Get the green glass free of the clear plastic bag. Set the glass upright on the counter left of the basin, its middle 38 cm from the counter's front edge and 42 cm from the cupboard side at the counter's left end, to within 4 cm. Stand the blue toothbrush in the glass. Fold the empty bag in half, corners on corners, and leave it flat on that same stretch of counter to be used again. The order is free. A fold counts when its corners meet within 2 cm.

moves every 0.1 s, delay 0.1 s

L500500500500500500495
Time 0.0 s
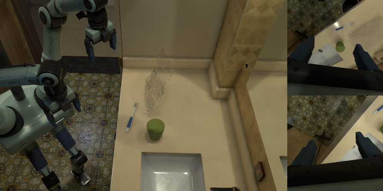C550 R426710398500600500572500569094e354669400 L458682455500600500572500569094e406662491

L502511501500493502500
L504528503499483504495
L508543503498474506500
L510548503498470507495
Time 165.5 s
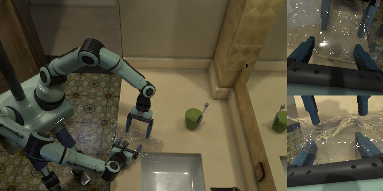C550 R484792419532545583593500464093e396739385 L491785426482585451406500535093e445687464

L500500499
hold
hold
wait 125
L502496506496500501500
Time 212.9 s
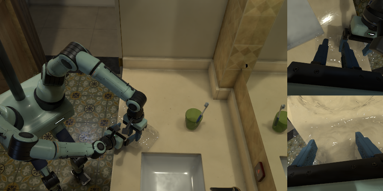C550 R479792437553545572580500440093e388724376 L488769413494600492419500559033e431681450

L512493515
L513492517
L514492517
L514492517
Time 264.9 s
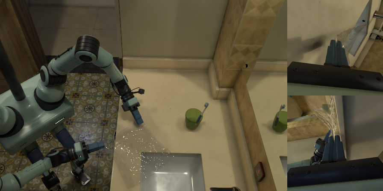C550 R451791417594500534500600500002e351755349 L495785443545559433532419451002e442684464

R499483500 L500487500489500493500
R499482498500498500500 L500486500488500492500
R498482498 L500486500488500492500
R498482497 L501486501487500491500
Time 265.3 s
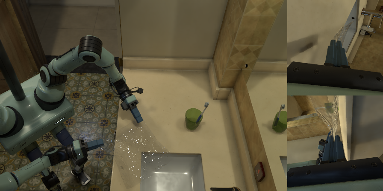C550 R451785416594500535500600500002e350749348 L495781443550545426525411463002e445686466

R499481498501499500500 L501485501487500491500
R499481498 L502484502487500491500
R498482498500498500500 L502483502487500491500e512513501
R497482497e492487498 L502484501487500492500e512515500
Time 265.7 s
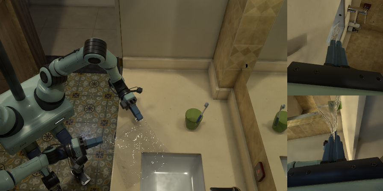C550 R451779416593500537500600500002e349745347 L495776443553530420516404475002e448689467

R497481498 L503485501487499492500
R496482498500499500500 L503486501488499492500
R496482498 L503486502489499492500e510511508
R496484496 L503487503489499493500e509509510
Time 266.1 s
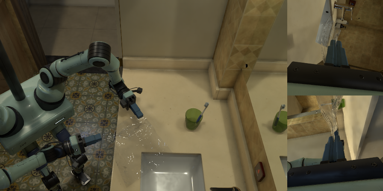C550 R450771416592500539500600500002e346738346 L495770443555510417505400492002e453695468

R497486497 L503487503490499493500e508508512
R497489497500500500500 L503489503491499494500e507507510
R497491497 L503491503493499495500e506505509
R498494497 L502494502496498497500e504503506
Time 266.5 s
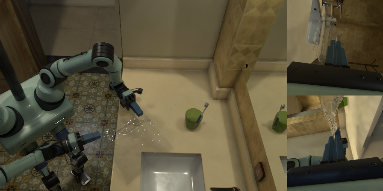C550 R449767416592500540500600500002e345734346 L496766443554497416498400503002e455697471

R498498497 L503497502498498498500e502501504
hold
hold
hold
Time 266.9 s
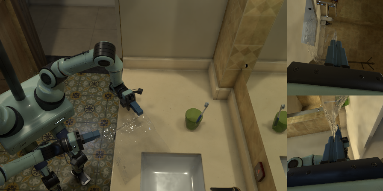C550 R449765415592500540500600500002e345733346 L496765443554491417495400507002e456698473

hold
hold
R499504500 L502503505502499501500
R499507503 L502504508503499502500e499497507
R500510506 L503506511504499503500e499496511
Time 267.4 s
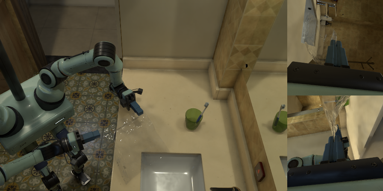C550 R449765415592500540500600500002e345733346 L496765443554492417495400507002e456698473

R500511508 L502506512505499503500e498495513
R500512510 L502507513505499503500e498495510
R500514511 L501508514506499503500
R500516513 L502510514506499504500
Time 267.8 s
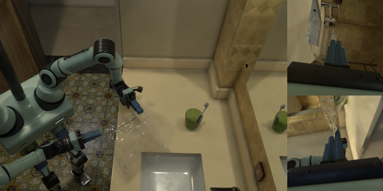C550 R450769419592500540500600500002e349737347 L496767447555498416499400501002e456696477

R501516515 L502511514507499504500
R502517516 L501511514507499504500
R502517517500500500500 L500512514507499504500
R501517515 L500512514506500505500
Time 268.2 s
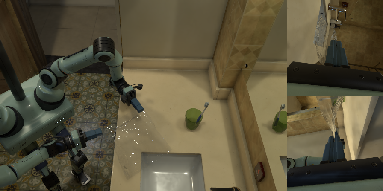C550 R450774424592500540500600500002e354741349 L496771452555506417503400494002e455696478

R500516514 L500513512506500505500
R501516512 L501512511507500505500
R502516511 L500512510507500504500
R502516510 L500511509506500504500
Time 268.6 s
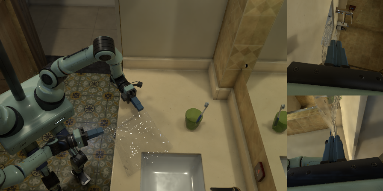C550 R450780429592500540500600500002e358746350 L496775456555516418509401487002e455696479

R501515510 L499511508506500504500
R500514509 L499510508505500504500
R500512508 L500509507505500503500
R500511507 L500508507504500503500
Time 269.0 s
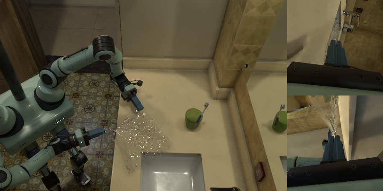C550 R451786433592500540500600500002e361753353 L496779460554525420514403479002e455695480

R500510506 L500507505504500502528
R500507504 L500504503
hold
hold
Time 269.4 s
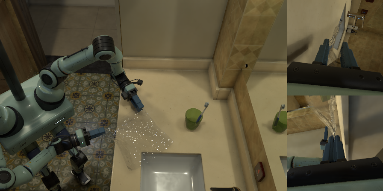C550 R451789435592500540500600500002e363755354 L496781462553530421516404475030e455695480

L500500500
hold
L499500502
L493497509
L487494518
L484491522501500501500e496494509
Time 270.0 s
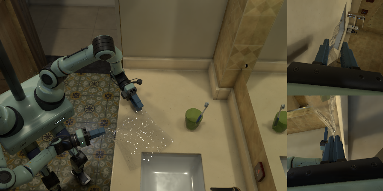C550 R451789435592500540500600500002e363755354 L494780464553530421516404475030e455695481

L485491521502500502504
L487489515505501504500
L489487510508501506505
L492484505513501508500
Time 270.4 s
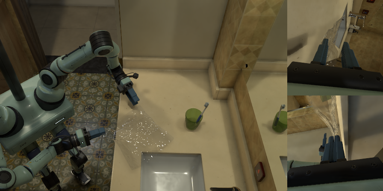C550 R451789435592500540500600500002e363755354 L489777470552534422519406471039e453691483

L494482501515500510506
L494481499517500511500
L493482499517500512505
L492483500518500513500
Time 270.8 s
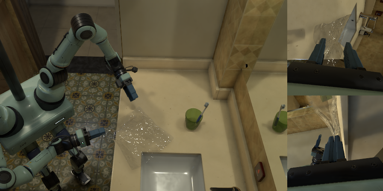C550 R451789435592500540500600500002e363755354 L487771470546554430530416455050e435675489

L494483502517499511500
L499486504513499506500
hold
hold
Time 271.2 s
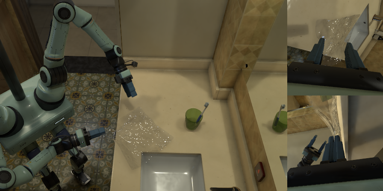C550 R451789435592500540500600500002e363755354 L485765471539570441539429441050e413668509

L500500500
hold
hold
R500500500500500500540
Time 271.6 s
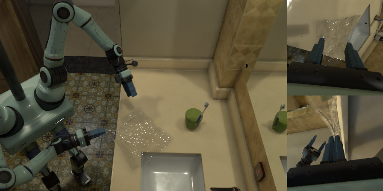C550 R451789435592500540500600500002e363755354 L485765471539571442539430441050e412668509

R500500500500500500540
R500500500500500500540
R500500500500500500512
hold
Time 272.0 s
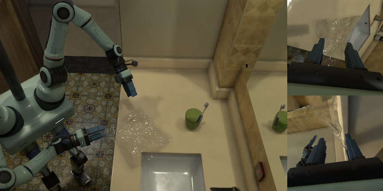C550 R451789435592500540500600500050e363755354 L485765471539571442539430441050e412668509

hold
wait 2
R498500499500500500507
R491499496
R483498493500500500507
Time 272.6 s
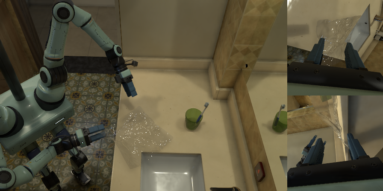C550 R450789435592500540500600500057e362755353 L485765471539571442539430441050e412668509

R477496490
R476495488500500500506e475496489
R476494488
R477495489
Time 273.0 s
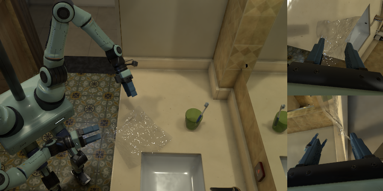C550 R443787431592500540500600500070e354753349 L485765471539571442539430441050e412668509

R483497493
hold
hold
hold
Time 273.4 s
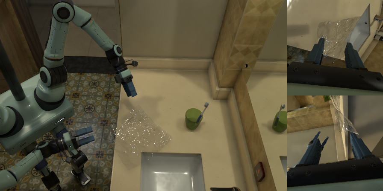C550 R437786428592500540500600500070e350752348 L485765471539571441539430441050e412668509

hold
hold
L499501496504507499504
L498502493508515498500
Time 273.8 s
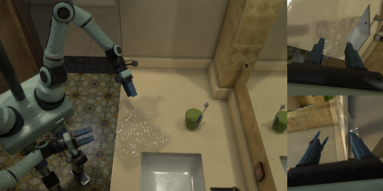C550 R437786428592500540500600500070e350752348 L485765470538572442538430439054e412667509

L497503489511520497500
L496503489512522497500
L496502489512522497500
L497502491512522497500
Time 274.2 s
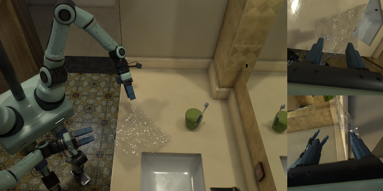C550 R437786428592500540500600500070e350752348 L484766467526579444518439423054e415667505

L497503490512521497500
L498503490512521497500
L497503490512521498500
L497502491511522498504
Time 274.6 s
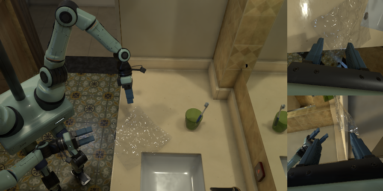C550 R437786428592500540500600500070e350752348 L483767464516585450497450414054e417667502

L497502491511522497500
L497502491511522497500
L498502491512521497500
L498503492512521497500
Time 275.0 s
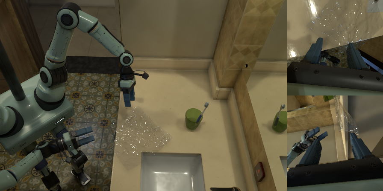C550 R437786428592500540500600500070e350752348 L482768460505592461468464412058e421668498

L498503492512521497500
L498502491511522497500
L497502491511522497500
L497502491511522497500
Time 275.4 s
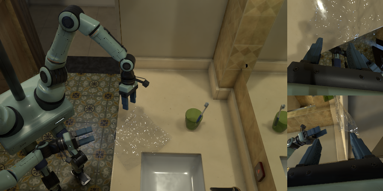C550 R437786428592500540500600500070e350752348 L481769457500596474444478420058e424669494

L497502492510522497500
L498503492509522497505
L498503491508522497500
L498503491508522497500
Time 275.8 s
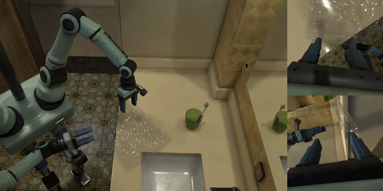C550 R437786428592500540500600500070e350752348 L480769454498599484426488434063e425669491

L497503491507522498500
L497503491506523498500
L498504490505523498500
L498503489505523498500
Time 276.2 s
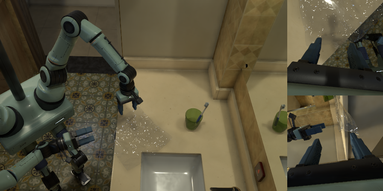C550 R437786428592500540500600500070e350752348 L479771451498600493410495456063e427670488

L497503489504523498500
L496503490504524498500
L496504491503524498500
L496504490502524499505
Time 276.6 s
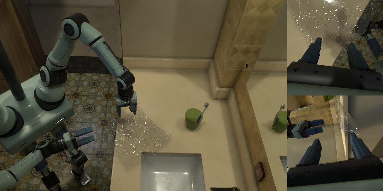C550 R437786428592500540500600500070e350752348 L478772447500600499401500488063e429670484

L496504489501524500500
L496504489501524500500
L496504489500525500500
L496505490500525500500
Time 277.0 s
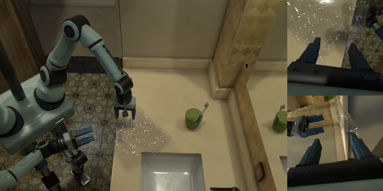C550 R437786428592500540500600500070e350752348 L477773444500600501401500514068e430671482

L496505490500524500500
R500501499500500500483 L497505488500524500500
R502511499 L497504488500524500500
R503522499500499500483 L496503489500525500504
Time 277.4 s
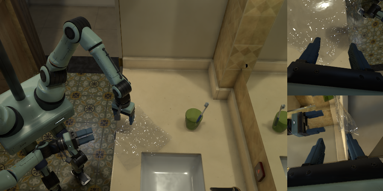C550 R437786428592500540500600500053e350752348 L475775440500600501410500543068e431672480

R504530500500498500500 L496504490500525500500
R504531500500498500482 L496505491500525500500
R504532501500498500500 L496507491500524500500
R504532502500498500483 L495509491500523501500
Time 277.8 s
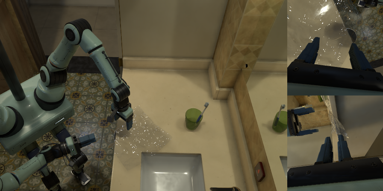C550 R439798428591500542500600500018e350761350 L474777436500600501430500571072e432673478

R504533503500498500500 L493515491500521501500
R503532503500498500500 L493522491500519500503
R502523502 L491529492500516500500
L491531494500513500495
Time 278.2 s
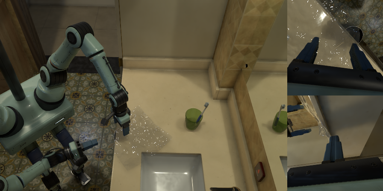C550 R440809429590500544500600500000e351768352 L472784432500600501449499586075e434675474

L493527497
L497521499
L499518500
L500516501
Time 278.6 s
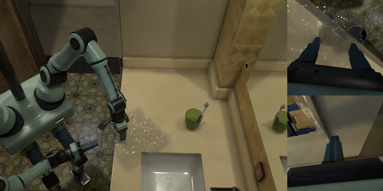C550 R440810429590500544500600500000e351769353 L470792432500600501455499589070e437677470

L500512501
hold
L500503501500500500500
hold
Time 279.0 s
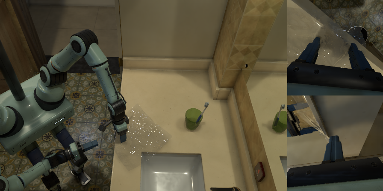C550 R440809429590500544500600500000e351768353 L470795432500600500455500589070e438679468

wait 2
R507503502
R514506505
R519508507
R519507508
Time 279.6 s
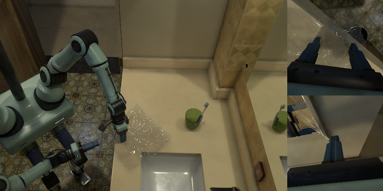C550 R442810430590500544500600500000e352769354 L470795432500600500455500589070e438679468

R518504508
R517500509
R515496509
R513492508
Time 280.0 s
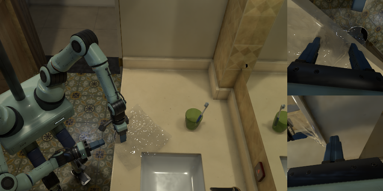C550 R449812433590500544500600500000e358772357 L470795432500600500455500589070e438679468

R508488506
R503484503
R500482500
R499481499
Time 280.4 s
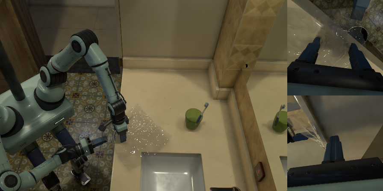C550 R452808435590500544500600500000e361770358 L470795432500600500455500589070e438679468

R499483499
R498485498
R498486498
R498486498
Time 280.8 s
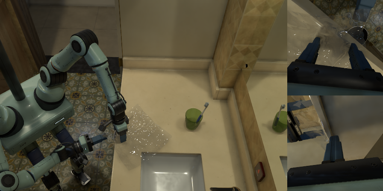C550 R451801435590500544500600500000e360765355 L470795432500600500455500589070e438679468

R498486499
R499486500
R500487501
R501489501
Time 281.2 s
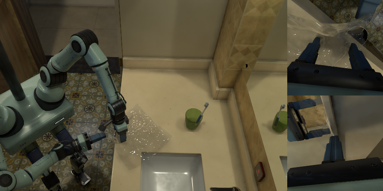C550 R451796434590500544500600500000e360761354 L470795432500600500455500589070e438679468

R501490501
R502490500
R503490500
R505491502
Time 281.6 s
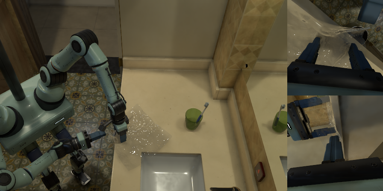C550 R451793435590500544500600500000e361758354 L470795432500600500455500589070e438679468

R506492503
R507493504
R507493504
R508494505
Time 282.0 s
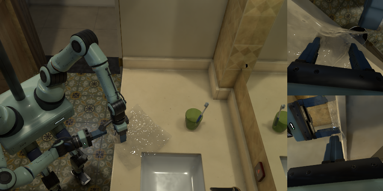C550 R453790436590500544500600500000e363756354 L470795432500600500455500589070e438679468

R508494505
R507496505
R505497504
hold
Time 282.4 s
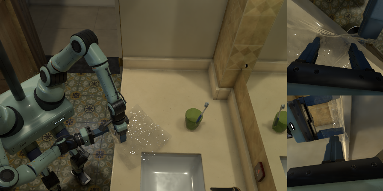C550 R455788438590500544500600500000e366755356 L470795432500600500455500589070e438679468

hold
hold
R491501494e488503494
R482501489
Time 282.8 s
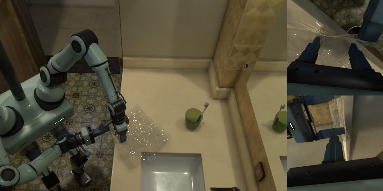C550 R455788438590500544500600500000e366755355 L470795432500600500455500589070e438679468

R474501484
R471500484
R471500484
R471499484
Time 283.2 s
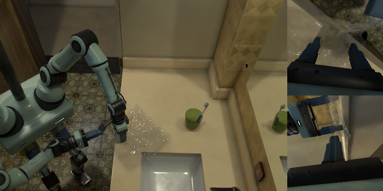C550 R445788432590500544500600500000e355754350 L470795432500600500455500589070e438679469

R472500484
R475500484
R483500489
hold
